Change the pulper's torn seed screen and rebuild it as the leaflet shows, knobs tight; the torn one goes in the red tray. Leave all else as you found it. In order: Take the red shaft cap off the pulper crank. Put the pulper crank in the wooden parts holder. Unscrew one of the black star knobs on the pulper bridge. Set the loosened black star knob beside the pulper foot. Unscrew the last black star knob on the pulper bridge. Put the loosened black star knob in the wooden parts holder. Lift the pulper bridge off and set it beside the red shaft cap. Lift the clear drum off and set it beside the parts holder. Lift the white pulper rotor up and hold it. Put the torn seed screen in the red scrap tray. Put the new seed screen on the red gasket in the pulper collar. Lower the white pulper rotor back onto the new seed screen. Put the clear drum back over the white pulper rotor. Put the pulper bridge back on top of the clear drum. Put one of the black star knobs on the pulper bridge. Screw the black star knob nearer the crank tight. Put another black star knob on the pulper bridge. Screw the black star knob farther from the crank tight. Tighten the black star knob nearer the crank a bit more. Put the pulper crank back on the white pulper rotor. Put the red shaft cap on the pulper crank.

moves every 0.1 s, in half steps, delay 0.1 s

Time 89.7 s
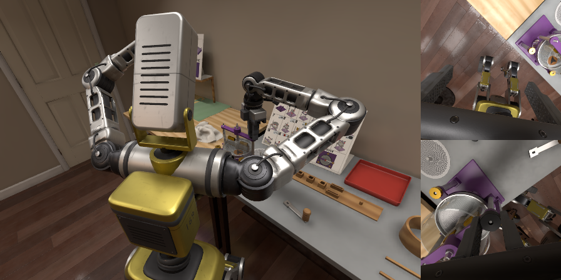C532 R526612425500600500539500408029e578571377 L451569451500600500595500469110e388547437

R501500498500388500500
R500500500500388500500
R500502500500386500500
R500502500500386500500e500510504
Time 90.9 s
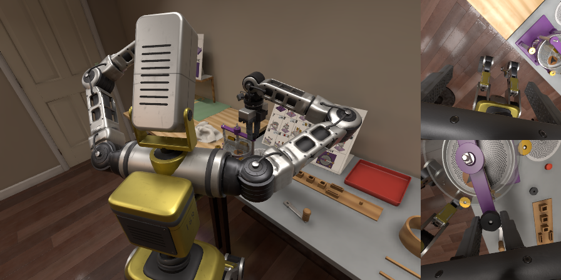C532 R526612425500600500577499564029e579578380 L451569451500600500595500469110e388547437

hold
hold
R500500500500508500500
R500500500500546500500
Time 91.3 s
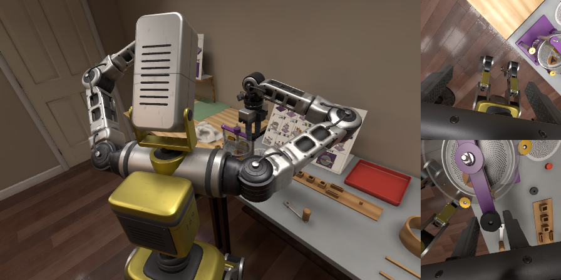C532 R526612425500600500577499564037e579578380 L451569451500600500595500469110e388547437

R500500500500588500500e500486494
R500500500500608500500
R500498500499612502500
R500498500499612502500e501486492
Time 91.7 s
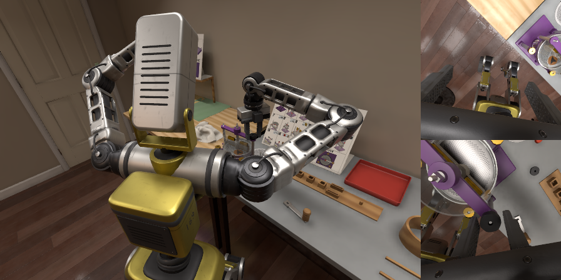C532 R526612425501600500599499515037e578576379 L451569451500600500595500469110e388547437

R500500500500612500500
R500500500501612498500
R500500500500612500500e499484493
R498500499502612501500
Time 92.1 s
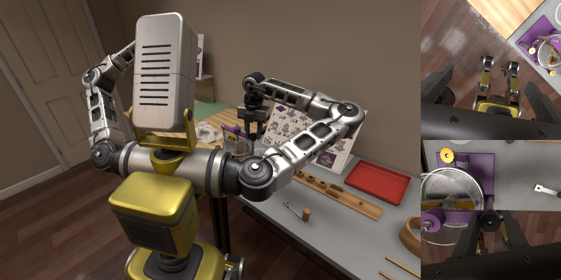C532 R526612425501600500578499437037e578573378 L451569451500600500595500469110e388547437

R500500500502612501500
R500500500500612500500
R500500500500612500500e498484495
R500500500500612500500
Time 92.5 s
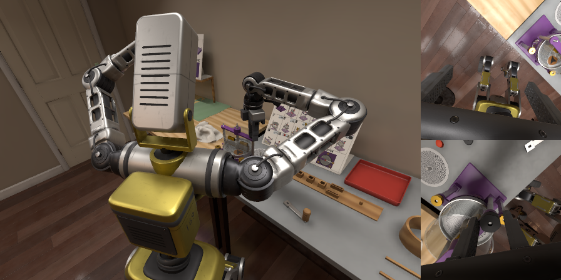C532 R526612425500600500505500400037e578570377 L451569451500600500595500469110e389547437

R500500500500612500500
R500500500500612500500e497482492
R500500500500612500500
R500498500500612500500
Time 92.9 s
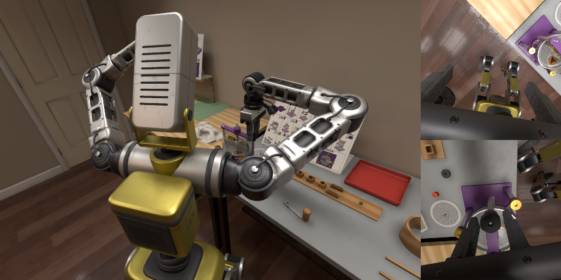C532 R526612425500600500437500422037e578567375 L451569451500600500595500469110e388547437

R500500500500612500500e497482492
R500500500500612500500
R500500500500612500500
R500500500500612500500
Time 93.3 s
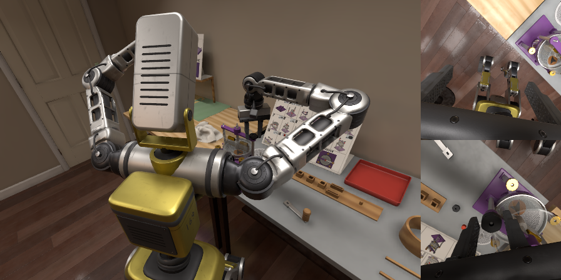C532 R526612425500600500400500505037e577563374 L451569451500600500595500469110e388547437

R500500500500612500500e493478491
R500500500500612500500
R500498500500612500500
R500500500500612500500
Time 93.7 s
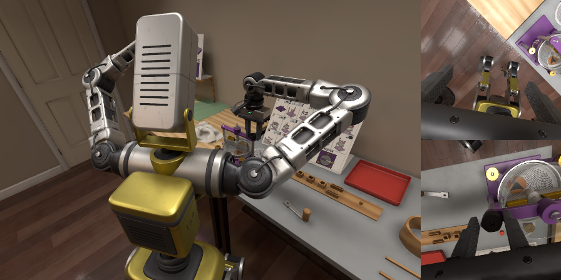C532 R526612425500600500437500577037e576559372 L451569451500600500595500469110e389547437

R500500500500612500500
R500500500500612500500e490476494
R500500500500604500500
R500500500500566500500
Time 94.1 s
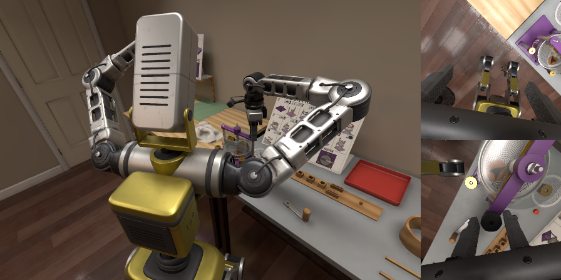C532 R526612425500600500515500599037e574556371 L451569451500600500595500469110e388547437

R500500500500524500500
hold
hold
R500500500500500500463
hold
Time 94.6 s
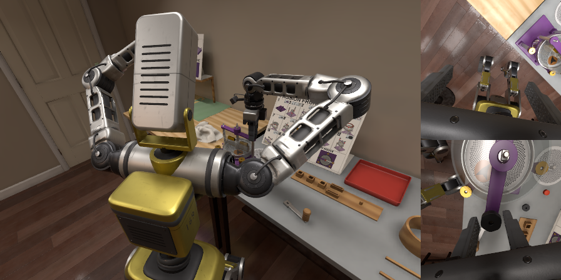C532 R526612425500600500543500590037e574554370 L451569451500600500595500469110e388547437

hold
hold
R498500499500492500500
R498500499500454500500
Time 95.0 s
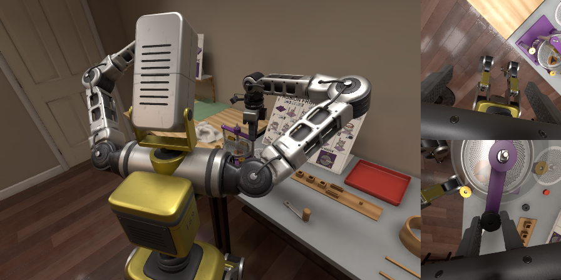C532 R526612425500600500543500590028e574554370 L451569451500600500595500469110e388547437

R498500499500412500500
R498500499500390500500e506516507
R498500499500386500500
R499500497500386500500
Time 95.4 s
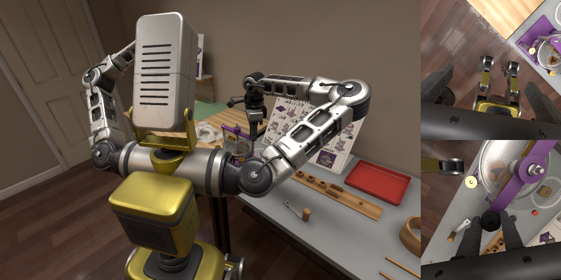C532 R526612425500600500491500600028e575557371 L451569451500600500595500469110e388547437

R499500497500386500500
R499500497500386500500
R499500497500386500500e504514506
R499500497500386500500
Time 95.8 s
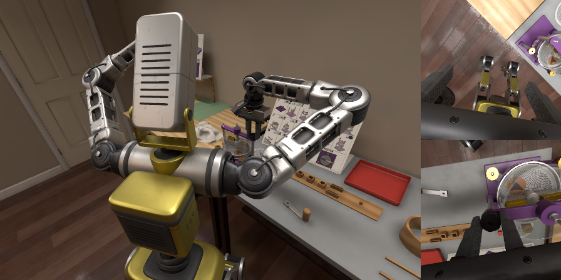C532 R526612425500600500420500560028e576561373 L451569451500600500595500469110e388547437

R499500497500388500500
R499500497500388500500
R499500497500386500500e506514502
R500500496500386500500
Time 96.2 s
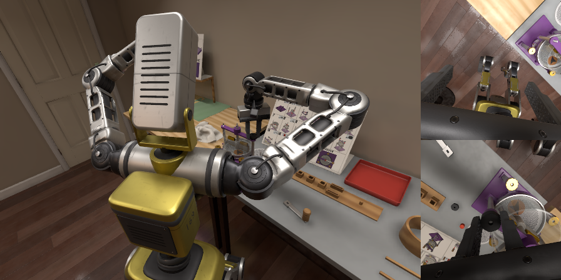C532 R526612425500600500402500481028e577565375 L451569451500600500595500469110e388547437

R502500496500386500500
R501500498500386500500
R501500498500386500500e502512505
R501500498500386500500
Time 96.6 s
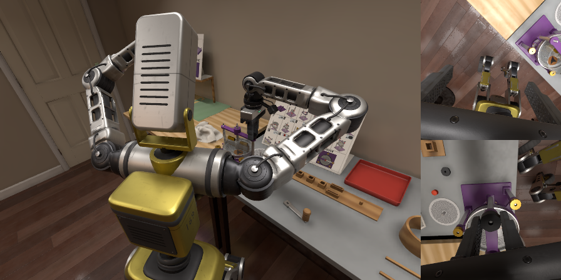C532 R526612425500600500448500414028e578568376 L451569451500600500595500469110e388547437

R501500498500386500500
R501500498500386500500
R501500498500388500500e501510503
R501500498500388500500
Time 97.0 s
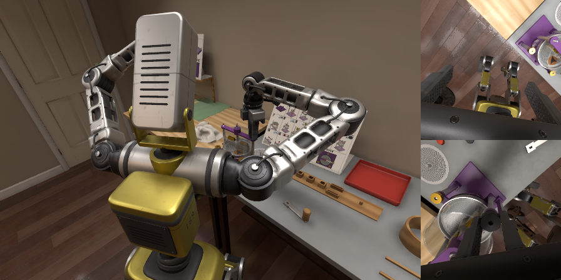C532 R526612425500600500529500404028e578571378 L451569451500600500595500469110e388547437

R501500498500388500500
R501500498500388500500
R500500500500388500500e500508504
R500500500500388500500
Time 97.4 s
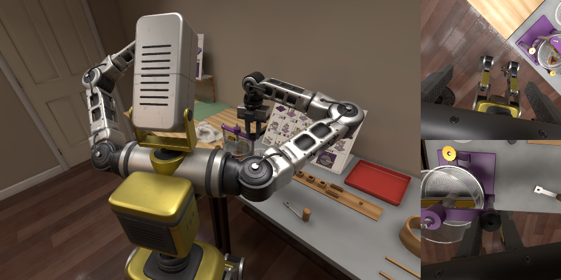C532 R526612425500600500586500448028e578574379 L451569451500600500595500469110e388547437

R500500500500388500500
R500500500500388500500
R500500500500396500500
R500500500500434500500
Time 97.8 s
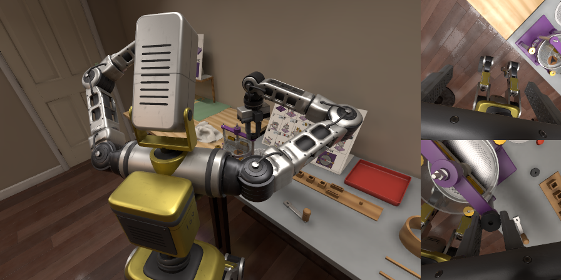C532 R526612425500600500592500538028e578577380 L451569451500600500595500469110e388547437

R498500499500474500500
Re502494496
hold
hold
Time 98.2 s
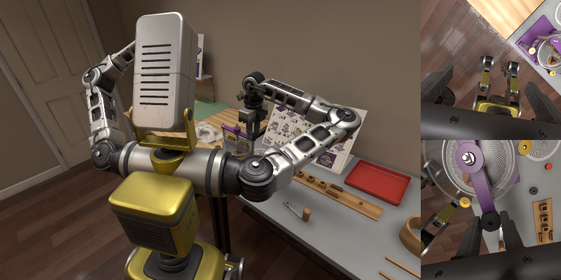C532 R526612425500600500577499564028e578578380 L451569451500600500595500469110e388547437

R498500499499502502515
R498500499499502502509
hold
R500500500500500500500
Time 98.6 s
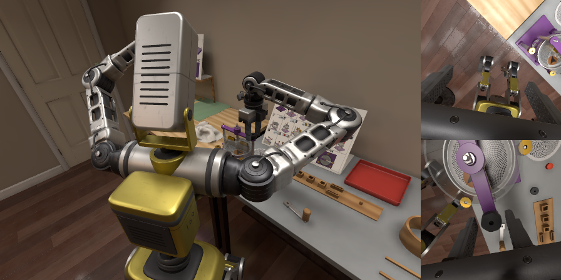C532 R526612425500600500577500564037e579578380 L451569451500600500595500469110e388547437

R502500501500508500500
R502500501500546500500
R500500500500588500500
R500500500500608500500e501486492
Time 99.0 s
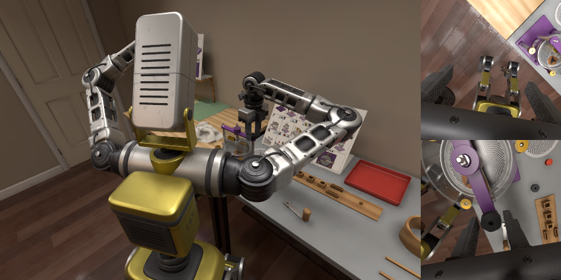C532 R526612425500600500585500552037e579577380 L451569451500600500595500469110e388547437

R500498500500612500500
R500498500500612500500
R500500500500612500500e498484495
R500502500500612500500
